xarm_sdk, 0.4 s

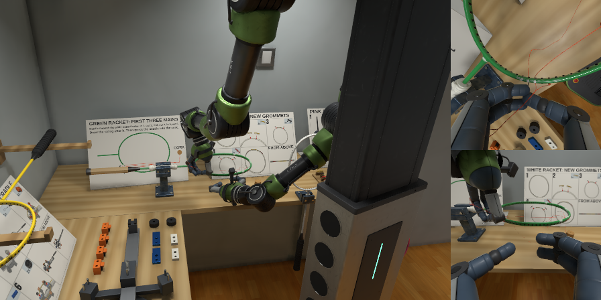R 414 97 911, 92 -30 -24, -28 -95 10, 29, tips 0 -23 130, 12 22 131, -12 22 131. L 535 158 899, 19 8 -98, -87 -44 -21, 0, tips 0 4 128, 12 -3 131, -12 -4 130. Base. Camera -555 660 1561, 79 -45 -42, -49 -87 3
right.set_servo_cartesian([414.3, 97.4, 911.1, 157.8, -75.1, 5.0])
right.set_gripper_position(194)
right.move_thumb(0.0, -23.5, 129.6)
right.move_index(11.5, 22.4, 130.6)
right.move_middle(-11.5, 22.5, 130.8)
left.set_servo_cartesian([534.7, 158.1, 898.6, -168.0, -1.0, -63.5])
left.set_gripper_position(0)
left.move_thumb(0.0, 4.2, 128.2)
left.move_index(11.5, -3.4, 130.8)
left.move_middle(-11.5, -3.7, 130.2)
base.move(0.0, 0.0, 0.0)

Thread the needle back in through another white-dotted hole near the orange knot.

right.set_servo_cartesian([414.4, 97.2, 911.1, 157.8, -75.1, 5.0])
right.set_gripper_position(195)
right.move_thumb(0.0, -23.6, 129.0)
right.move_index(11.5, 22.0, 130.3)
right.move_middle(-11.5, 22.3, 130.1)
left.set_servo_cartesian([535.0, 158.0, 897.9, -168.0, -1.1, -63.5])
left.set_gripper_position(43)
left.move_thumb(0.0, 12.1, 129.0)
left.move_index(11.5, -11.4, 130.8)
left.move_middle(-11.5, -11.7, 131.2)
base.move(-0.1, 0.0, 0.0)
